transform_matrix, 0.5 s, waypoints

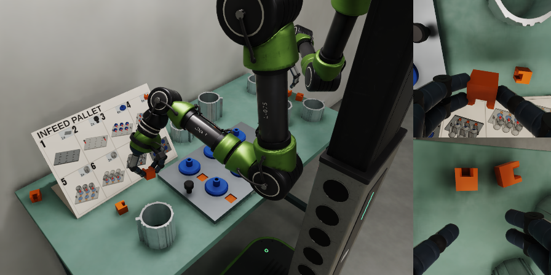R 403 -531 90, -19 1 -98, -98 -9 19, 49, tips 0 -34 146, 12 33 147, -12 33 147. L 362 317 159, 6 -1 -100, 18 98 0, 25, tips 0 21 145, 12 -21 146, -12 -21 146. Base. Camera -265 731 864, 53 -57 -62, -73 -68 0
right matrix: 0.088 -0.977 -0.195 0.403 -0.996 -0.093 0.014 -0.531 -0.032 0.193 -0.981 0.090; gripper: 0.049; thumb: 0.000 -0.034 0.146; index: 0.012 0.033 0.147; middle: -0.012 0.033 0.147
left matrix: -0.981 0.185 0.061 0.362 0.184 0.983 -0.012 0.317 -0.062 0.000 -0.998 0.159; gripper: 0.025; thumb: 0.000 0.021 0.145; index: 0.012 -0.021 0.146; middle: -0.012 -0.021 0.146
base: 0.000 0.000 0.000

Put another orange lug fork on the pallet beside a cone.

right matrix: -0.026 -0.975 -0.219 0.410 -1.000 0.024 0.011 -0.577 -0.006 0.219 -0.976 0.061; middle: -0.012 0.032 0.147
left matrix: -0.968 0.236 0.089 0.232 0.216 0.957 -0.191 0.217 -0.130 -0.165 -0.978 0.117; gripper: 0.010; thumb: 0.000 0.008 0.141; index: 0.012 -0.010 0.143; middle: -0.012 -0.010 0.142
